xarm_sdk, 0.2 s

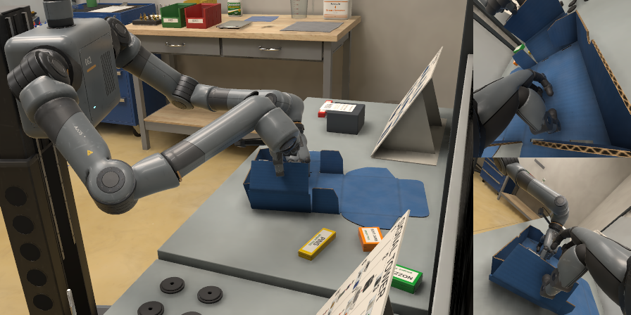R 582 -52 934, 4 34 -94, 12 93 34, 37, tips 17 10 114, 27 82 115, 6 44 75, -13 40 66. L 606 101 800, 1 0 -100, -26 97 -1, 15, tips 16 -25 105, 26 -68 107, 6 -44 73, -13 -41 66. Base. Camera 616 -1233 1477, -11 91 -41, 99 10 -5
right.set_servo_cartesian([582.0, -51.9, 934.4, 160.0, -0.1, 172.5])
right.set_gripper_position(324)
right.move_thumb(16.6, 10.2, 113.7)
right.move_index(27.1, 82.5, 115.3)
right.move_middle(5.6, 44.0, 74.6)
right.move_ring(-13.1, 40.3, 66.3)
left.set_servo_cartesian([606.3, 101.1, 799.6, -179.7, 0.4, -165.2])
left.set_gripper_position(131)
left.move_thumb(16.5, -24.5, 105.3)
left.move_index(25.9, -67.8, 106.8)
left.move_middle(5.6, -43.7, 72.9)
left.move_ring(-13.2, -40.5, 65.6)
base.move(0.0, 0.0, 0.0)

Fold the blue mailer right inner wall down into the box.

right.set_servo_cartesian([577.8, -99.5, 922.3, 159.8, -0.3, 172.5])
right.set_gripper_position(320)
right.move_thumb(16.7, 10.4, 113.6)
right.move_index(26.9, 82.4, 115.3)
right.move_middle(5.6, 43.8, 74.8)
right.move_ring(-13.2, 40.2, 66.4)
left.set_servo_cartesian([603.1, 101.8, 784.5, -179.9, -0.2, -165.2])
left.set_gripper_position(157)
left.move_thumb(17.5, -22.7, 107.7)
left.move_index(25.9, -69.5, 108.2)
left.move_middle(5.6, -43.8, 72.3)
left.move_ring(-13.2, -40.5, 65.7)
